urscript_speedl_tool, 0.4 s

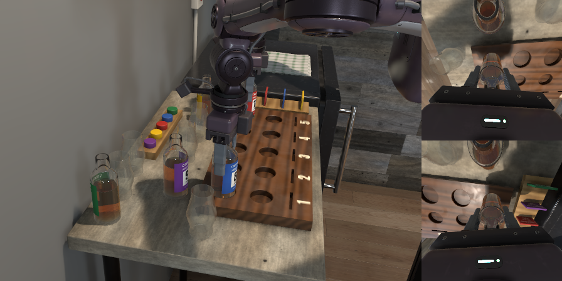R 119 459 1095, 0 100 0, -1 0 100, 49. L 47 458 734, 0 100 0, 34 0 94, 50. Base. Camera 1414, 2 49 87, 100 -4 0

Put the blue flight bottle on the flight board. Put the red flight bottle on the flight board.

speedl(in_tool([-0.001, 0.001, 0.015, 0.00, 0.00, 0.00]), a=5) # right
rq_move(164) # right
speedl(in_tool([-0.002, 0.000, 0.015, -0.01, 0.00, 0.00]), a=5) # left
rq_move(162) # left
set_base([0.000, 0.000, 0.000])
